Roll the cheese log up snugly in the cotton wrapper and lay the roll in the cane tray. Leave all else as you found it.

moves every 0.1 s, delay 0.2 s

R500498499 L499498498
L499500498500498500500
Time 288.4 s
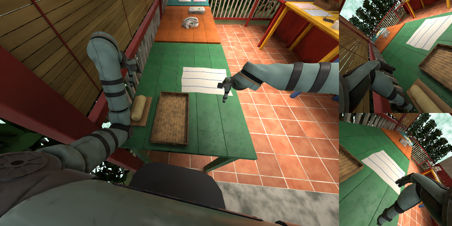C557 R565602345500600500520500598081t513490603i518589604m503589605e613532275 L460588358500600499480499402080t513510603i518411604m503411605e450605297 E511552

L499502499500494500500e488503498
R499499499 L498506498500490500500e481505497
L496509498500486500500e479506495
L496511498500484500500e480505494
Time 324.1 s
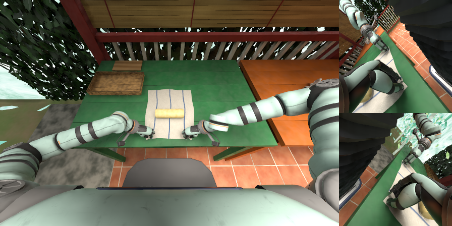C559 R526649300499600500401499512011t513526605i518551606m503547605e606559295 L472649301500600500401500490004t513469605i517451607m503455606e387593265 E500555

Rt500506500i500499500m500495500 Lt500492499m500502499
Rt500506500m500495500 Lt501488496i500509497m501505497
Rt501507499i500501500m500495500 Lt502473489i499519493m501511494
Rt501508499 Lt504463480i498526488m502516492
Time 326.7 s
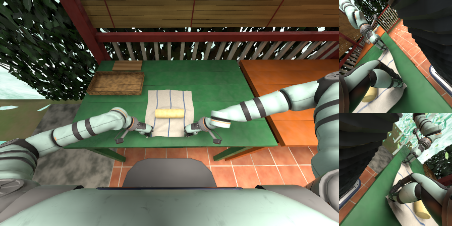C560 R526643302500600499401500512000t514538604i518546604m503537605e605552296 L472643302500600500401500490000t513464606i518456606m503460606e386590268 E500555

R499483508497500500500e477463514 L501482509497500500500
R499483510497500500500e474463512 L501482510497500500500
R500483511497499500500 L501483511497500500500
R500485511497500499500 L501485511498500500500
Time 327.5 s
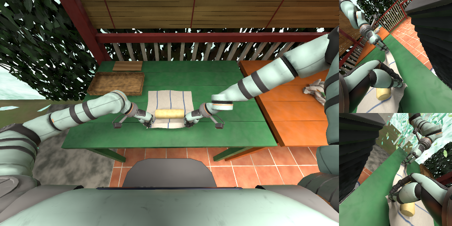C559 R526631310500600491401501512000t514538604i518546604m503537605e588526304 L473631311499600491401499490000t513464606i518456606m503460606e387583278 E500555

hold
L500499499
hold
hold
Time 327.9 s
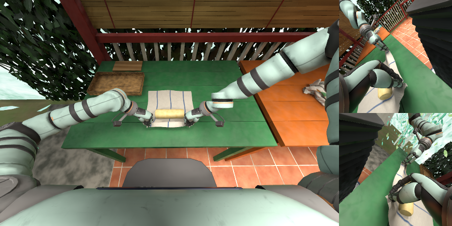C559 R526630311500600490401501512000t514538604i518546604m503537605e587525304 L473630311499600491401498490000t513464606i519456606m503460606e387582278 E500555

hold
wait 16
R500498500 L501498500
R500496503499501500500 L500496503499500500500
R501493506498501500500 L500493506498499500500
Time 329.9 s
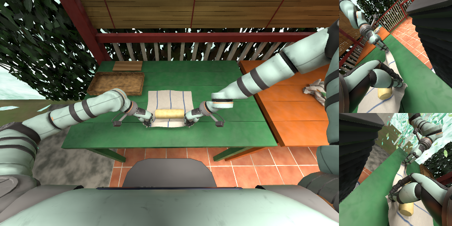C559 R526630311500600490401501512000t514538604i518546604m503537605e587525304 L473630311499600491401498490000t513464605i519456606m503460606e387582278 E500555

R500491510497501500500 L500491510497499500500
R500490513497501500500 L499491513496499500500
R501490515496501500500e481491502 L499490515496498500500
R501491517495502500500e488496501 L500490516495498500500
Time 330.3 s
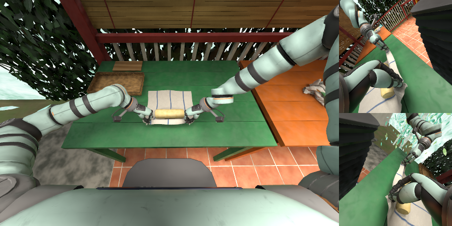C559 R526627314500599487401501513000t514538604i518546604m503537605e581520305 L473628315499599487401498489000t513464605i519456606m503460606e388581281 E500555

R502493518495502500500e492501502 L501492518495498500500
R503495519495502500500e494504503 L501493520495498500500
R502495520495502500500e494506504 L500494520495498500500
R502498519494502500500e493510505 L499498519495498500500
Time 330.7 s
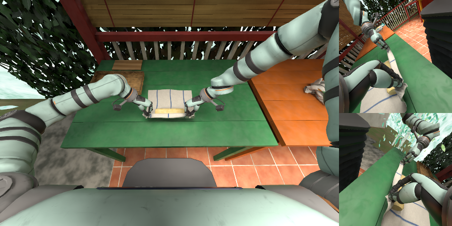C560 R527623322499598479401502515000t514538604i518546604m503537605e576517305 L473623322500598479401497486000t513464605i519456606m503460606e391578285 E500555

R501500520494502501500e492513506 L499500520494498499500
R500502521494502501500e492517507 L500502520494498499500
R501503520494502501500 L500503520494498500500
R501506518494503501500 L500506518494498500500
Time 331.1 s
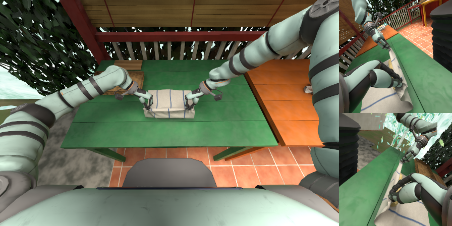C560 R527623331498595470402503518000t514538604i518546604m503537605e573520307 L473623332502595470401497484000t513464605i519456606m503460606e397577291 E500555

R501506517494503501500 L501506517494498500500
R500509514494502500500e496527506 L501508515494497500500
R500510513493502500500e499532505 L500510514494497500500
R501512513493503501500 L499511513494497500500
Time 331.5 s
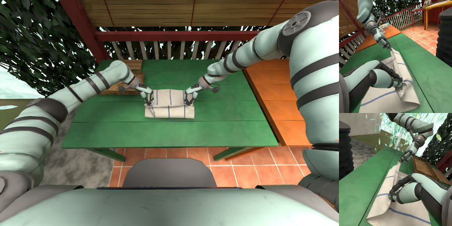C560 R527626338495592461402504521000t514538604i519546604m503537605e569528309 L473626339503592460402495481000t513464605i519456606m503460606e404577296 E500555

R502513511493503502500 L500513511493497499500
R501514508493503502500e499537501 L500514509493498499500
R500514506493503501500e498538500 L500513507493498499500
R501514504493503501500e494538498 L500513505493497500500
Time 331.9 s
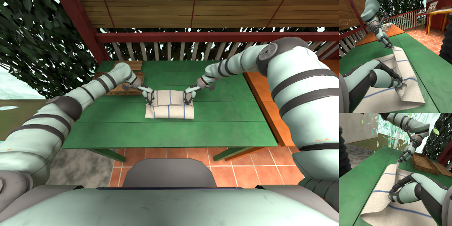C560 R527632344492586450403505524000t514538604i519546604m503537605e568542312 L473633345506586450403494478000t513464605i519456606m503460606e413579300 E500555

R501513502495503501500e492533497 L500512502495498500500
R500512499497502500500e493527497 L500511499497499500500
R500510497e495520498 L500509497
R500508497500500500500e497514498 L499507497
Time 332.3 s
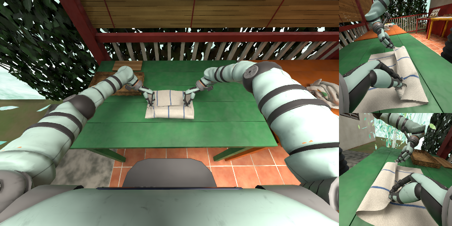C560 R527639346489581443404506527000t514538604i519547604m503537605e567557311 L473639347509581442403493475000t513464605i519456606m503460606e424581302 E500555

R500505497e498509499 L499505497
R500502497 L500503497
R500500497
hold
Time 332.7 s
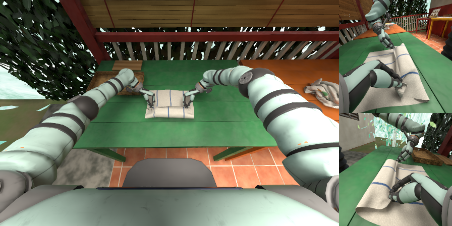C560 R527642345489581442404506527000t514538604i519547604m503537605e566562310 L473642346509581442403493475000t513464605i519456606m503460606e426582302 E500555

hold
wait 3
R500497498
hold
hold
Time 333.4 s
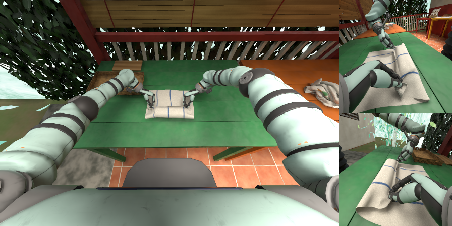C560 R527643345489581442404506527000t514538604i519547604m503537605e566562310 L473642346509581442403492475000t513464605i518456606m503460606e426583302 E500555

hold
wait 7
R501500499t503530482i498482491m501491494 L498500499t505464480i497523488m502513492
R503501500t501514492i498493496m500502498 L497501500t502481491i498510495m501501497
R504501501t499491499i499508500m499518502 L497502502t500508499i499490500m500484500
